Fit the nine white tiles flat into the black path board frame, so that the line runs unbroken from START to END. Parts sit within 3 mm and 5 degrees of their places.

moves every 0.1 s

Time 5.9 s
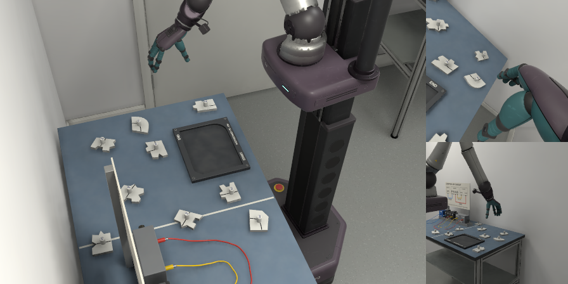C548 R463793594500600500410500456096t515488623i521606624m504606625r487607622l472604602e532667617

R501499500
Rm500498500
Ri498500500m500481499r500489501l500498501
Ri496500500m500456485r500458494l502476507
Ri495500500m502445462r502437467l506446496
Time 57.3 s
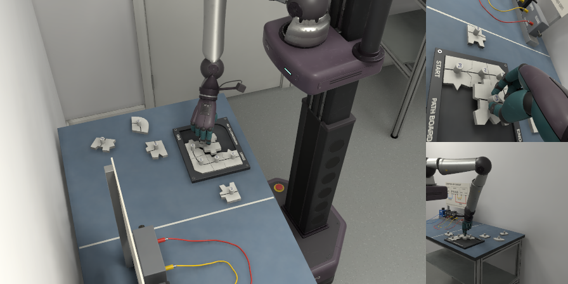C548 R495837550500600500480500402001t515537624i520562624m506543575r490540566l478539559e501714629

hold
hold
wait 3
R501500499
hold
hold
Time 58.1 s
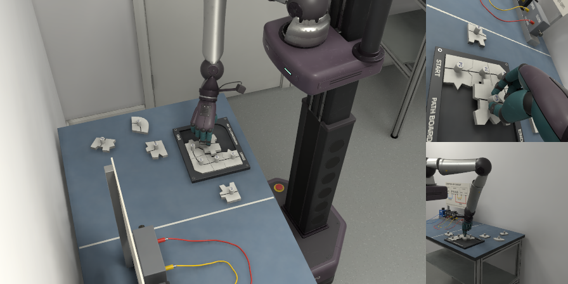C548 R495837550500600500480500402001t515537624i520562624m506543575r490540566l478539559e500714629

hold
R501501500501499500500
R501502501501497500500
R501504501
R501505501
R501506500
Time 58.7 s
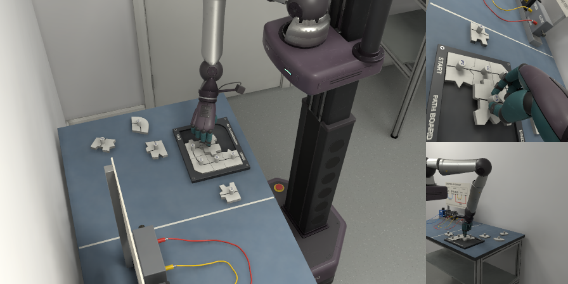C548 R495839550500600501482501402001t515537624i520562624m506543575r490540566l478539559e500715629

R501507500
R501507500
R501507500
hold
hold
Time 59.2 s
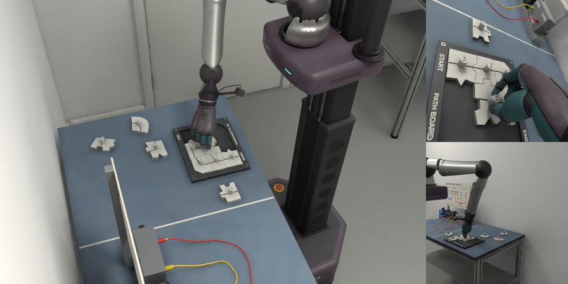C548 R495842550500600501482501402001t515537624i520562624m506543575r490540566l478539559e500718629

hold
Rt501503499i500497499
R501499500t500501500i500499500
Rt500499500i500501500
R501497500t500497500i500503500
R500489500t500495500i500505500
R497479500
R482469499t500491500i498503501
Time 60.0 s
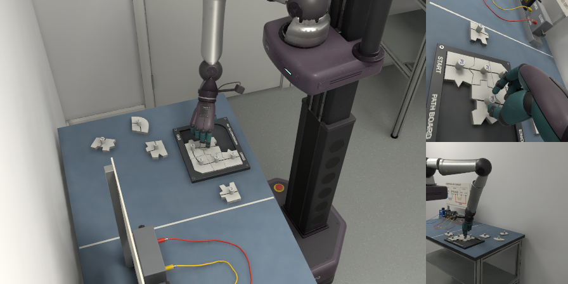C548 R494837550500600501482501402009t514531624i519568624m506543575r490540566l478539559e500715629

R465465498i497500501
R447471498i497501501
R436481498t501497500i498501500
R430492498499499500500e495515496
R429500498i499501500e492524494
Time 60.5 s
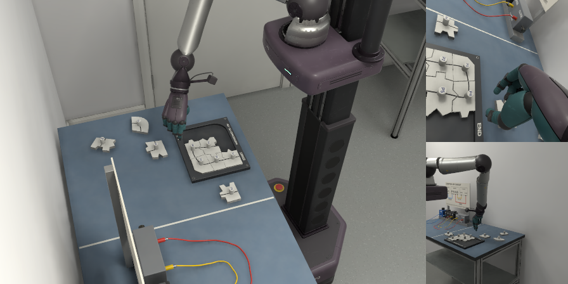C548 R470828549500600501483501401017t515524624i516569625m506544575r490540566l478539559e500710629

R434509498
R443516498
R463521498
R481519499
R495513500
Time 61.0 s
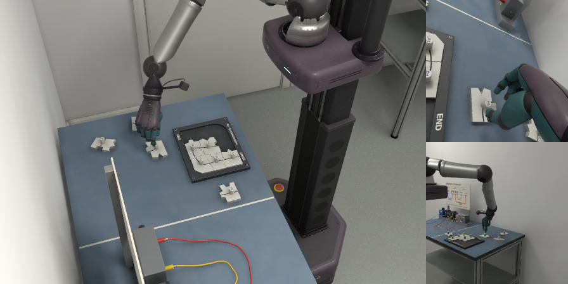C548 R451835548501600500483500401018t515524624i515570625m506544575r490540566l478539559e496723624

hold
hold
hold
hold
R501508499t500501500i500498500
R501515499t500506499i500494499m500500497r500500498l501500498
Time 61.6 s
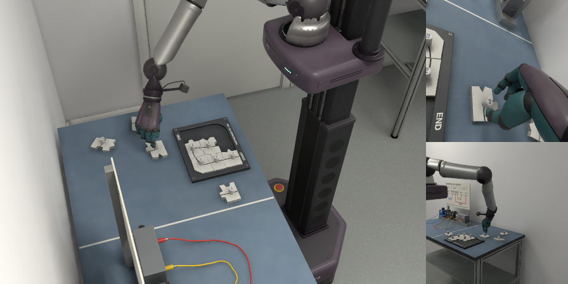C548 R451838548500600500483500401017t515524624i515569625m506543574r490540566l478539559e496725624

R501519499t500501500i500499500m500500499r500499500l501500500
R501516500t500504500i500495499m500500499r500500499l500500499
R501510500t500498501i499500500m500500502r500500501l500500501
Rt500503499i500495499m500500499r500501499l500500499
Rt500501500i500499500m500500501r500500501l500500501
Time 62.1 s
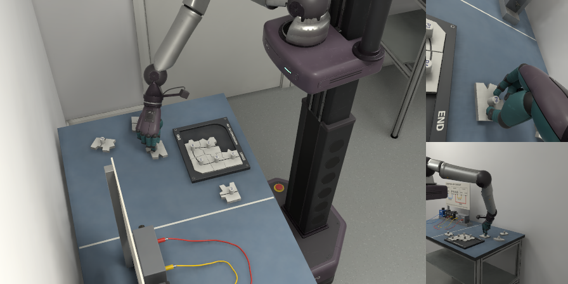C548 R451843548500600500483500401010t515528624i515564625m506543573r490540565l479539558e496731622

Rt500505499i501496499m500500498r500500499l500500499
Rt500500501i500501500m500500501r500500501l500500501
Rt499498501i499503501
Rt499501501i501497499m500500502
Rt500505499i501497499
Rt500505499
Rt501505499i501497499
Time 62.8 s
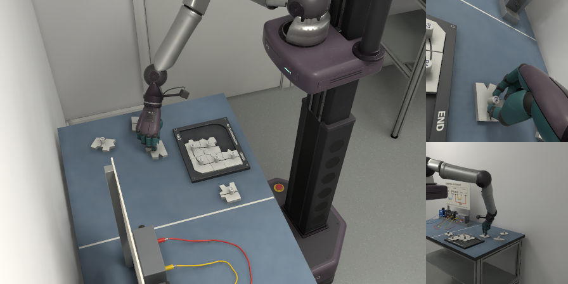C548 R451843548500600500483500401005t515533624i517562624m506543574r490540566l479539559e496731622

Rt501504500
Rt500504499i501497499
Rt500505499i501497499
Rt499506499
hold
Rt500506498
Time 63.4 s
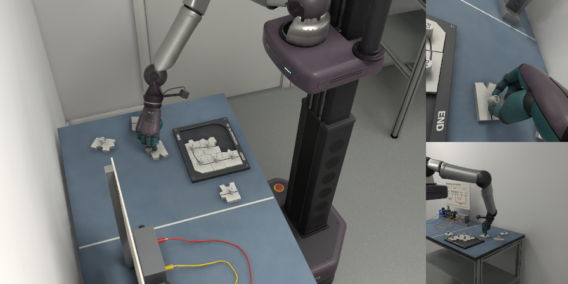C548 R451843548500600500483500401002t514535624i518562624m506543574r490540566l479539559e496731622

Rt500507498
hold
hold
R501490500
R503479500
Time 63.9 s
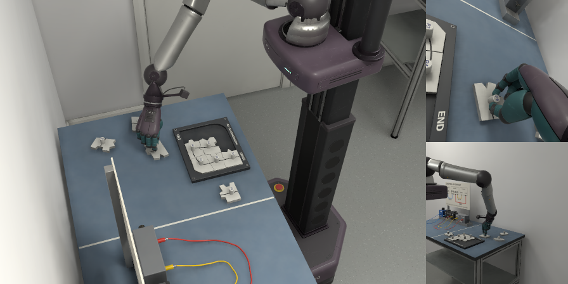C548 R451843548500600500483500401001t514537624i518562624m506543574r490540566l479539559e496730622

R511463501500501500500
R523454502500502500500
R540457504500504500500
R555468505500506500500
R565481506500507499500
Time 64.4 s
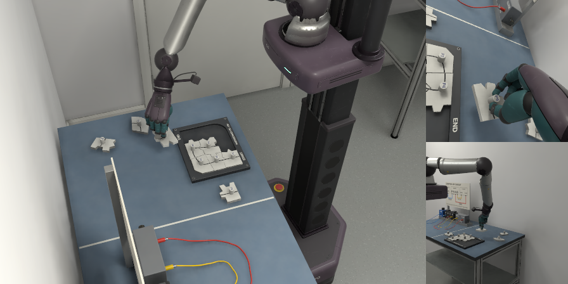C548 R462827550499600500479500402001t513537624i518562624m506543574r490540566l479539559e499711628

R569490506500507499500
R570496507500507499500
R570499506500507500500
R570504507500507500500
R567510506500507500500
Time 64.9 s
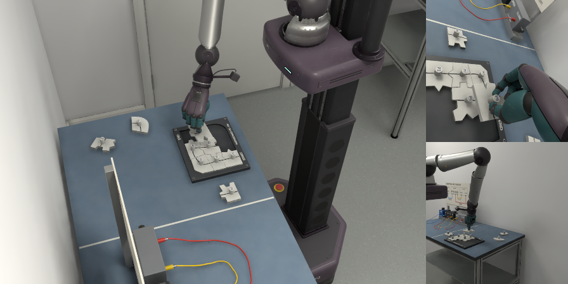C548 R491825553500600500469500405001t513537624i518562624m506543574r490540566l479539559e503701630

R558521505500506499500
R545530504500505499500
R528531502
R514525501
R505515500
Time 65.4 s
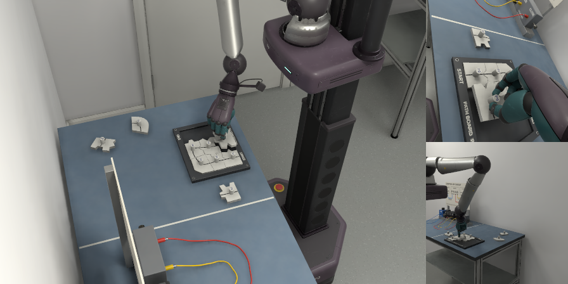C548 R509835555501600500462500407001t513537624i518562624m506543574r490540566l479539559e504713632

hold
R501502500
hold
hold
R500501500499502500500
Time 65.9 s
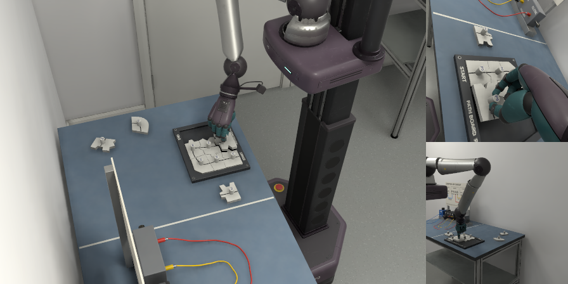C548 R509837555501600500462500407001t513537624i518562624m506543574r490540566l479539559e503715632

R500502501498504500500
R501504501
R501505500
R501507500
R501507499
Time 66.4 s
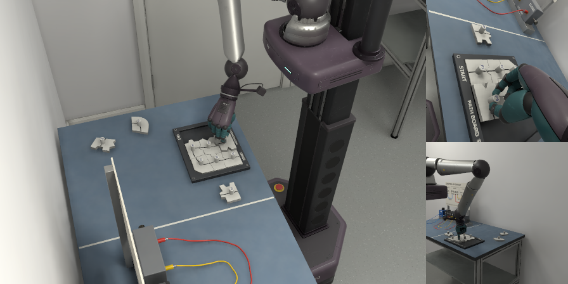C548 R509840555501600498459499409001t513537624i518562624m506543574r490540566l479539559e506718634

R501507500
R501507500
R501505500
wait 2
Rt501504499i500497499
R500499500t500501500i500499500
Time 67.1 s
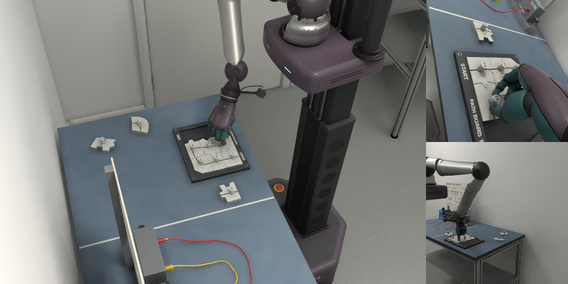C548 R509842555501600498459499409001t513537624i518563624m506543574r490540566l479539559e506720635

Rt500499500i500501500
R500497500t500497500i500503500
R500490499t500495500i500504500
R498480500t500496500
R485470504500503500500t501492501i499502501
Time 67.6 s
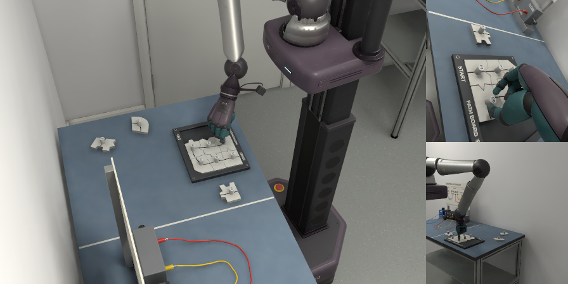C548 R508837555501600498459499409009t513531624i518567624m506543574r490540566l479539559e506717634

R468465510500506500500t501493500i498501501
R452470514500509500500t501494500i498501501
R442480517500511500500t501497500i499501500
R436490518500512500500i499501500
R434495519500513501500
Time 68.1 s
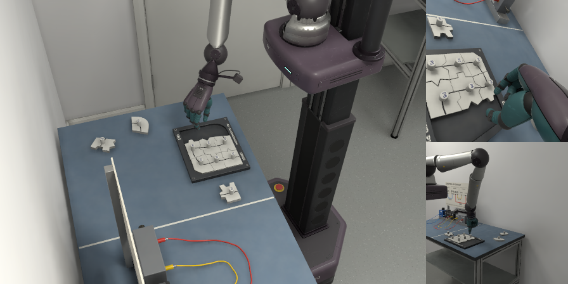C548 R486828561501600498447499416017t515524624i515569625m506543574r490540566l479539559e508704636

R433498519501513501500
R434499519501512501500i500501500
R434499519501512500500
R434500519500512500500
R434501519500513501500
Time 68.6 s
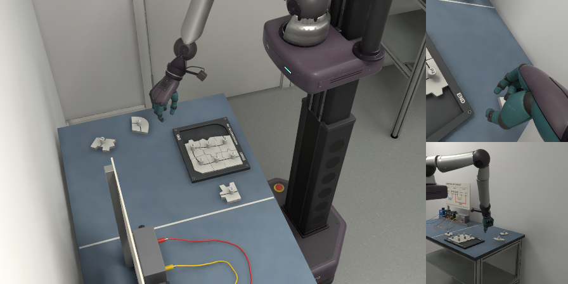C548 R457828569501600499432500427017t515524624i515570625m507543574r490540566l479539559e505705633

R435503519501513501500
R440509517501511501500
R448516514501510501500
R466520510
R483519505
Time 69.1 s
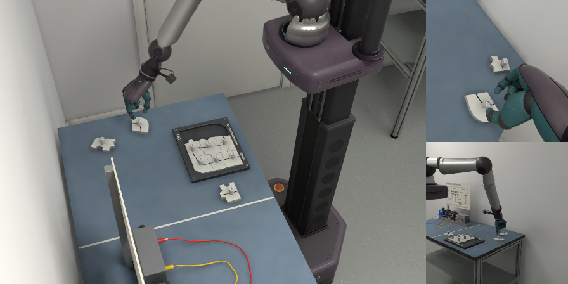C548 R434834575500600500422500437017t515524624i515570625m507543574r490540566l479539559e499713628

R495513502
R500506500500501500500
hold
hold
hold
R501507499t501503500i500497500
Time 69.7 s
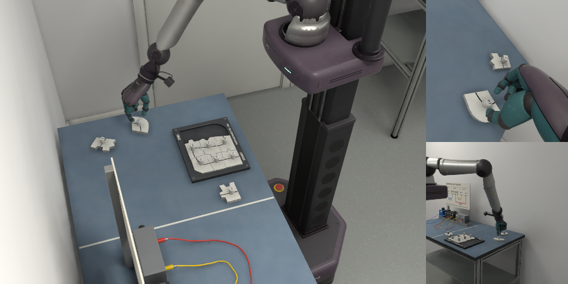C548 R433836576500600500421500438017t515524624i515570625m507543574r490540566l479539559e499716627

R502515499t501504500m500500499r500500499
R502519499t500502500m499500500r499500500
R501516500t500503500i500497500
R501509500t500499500i500501500r500500501
Rt500504499i500497499m500500499r500500499l500500499
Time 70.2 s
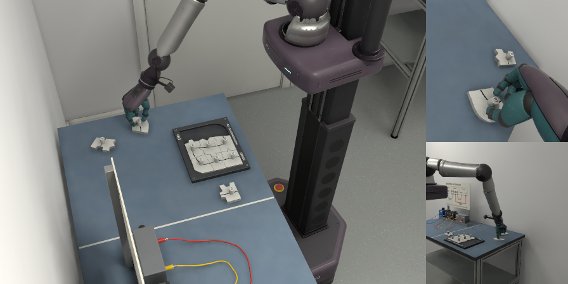C548 R433843576501600500421500438012t515528624i516567625m506543574r490540566l478539560e499723627

Rt500499500i499500500m501500500r501500500l501500500
hold
Rr500500501
hold
Rt499502500i501499500
Rt500504500i502497500
Rt500505500
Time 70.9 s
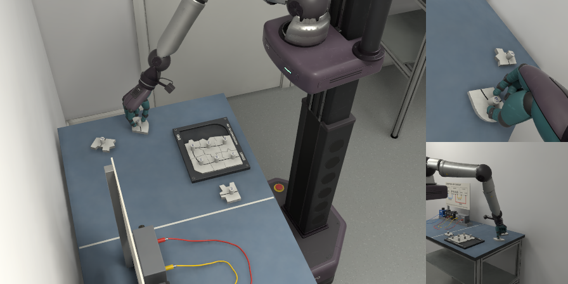C548 R433843576500600500421500438009t515530624i516565625m507543574r490540566l479539560e499723627

Rt500505499i501497499
Rt500505499i501497499
Rt501505499i501497499
Ri501497499
Rt501504499i501497499
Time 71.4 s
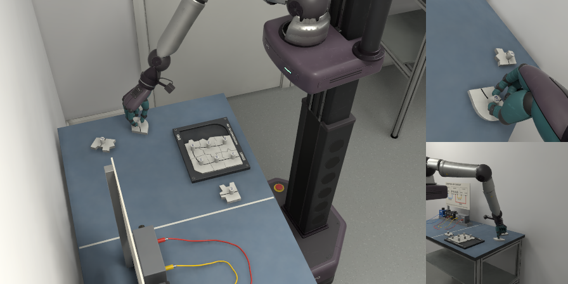C548 R433843576500600500421500438003t515535623i518562624m507543574r490540566l479539560e499723627

Rt500505499i501497499
Rt499505499i501497499
hold
Rt500505499
Rt500505499
